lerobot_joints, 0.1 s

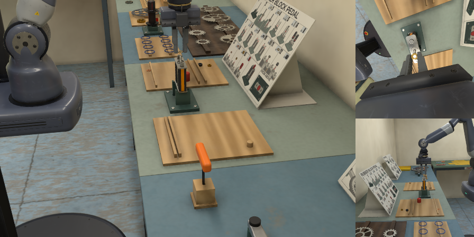R joints -2 27 91 0 63 -88, 482 15 1029, 0 0 -100, 100 1 0, 16. Torso joints 540. Base. Camera 295 -1205 1456, 13 87 -47, 99 -15 -2
{"j1.pos": -1.9, "j2.pos": 26.7, "j3.pos": 90.6, "j4.pos": -0.1, "j5.pos": 62.7, "j6.pos": -88.4, "grip.pos": 15, "t1.pos": 539.6, "forward.pos": 0.0, "left.pos": 0.0, "turn_left.pos": 0.0}

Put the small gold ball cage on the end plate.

{"j1.pos": -2.0, "j2.pos": 27.1, "j3.pos": 90.7, "j4.pos": -0.1, "j5.pos": 62.2, "j6.pos": -88.3, "grip.pos": 12, "t1.pos": 539.6, "forward.pos": 0.1, "left.pos": 0.0, "turn_left.pos": 0.0}
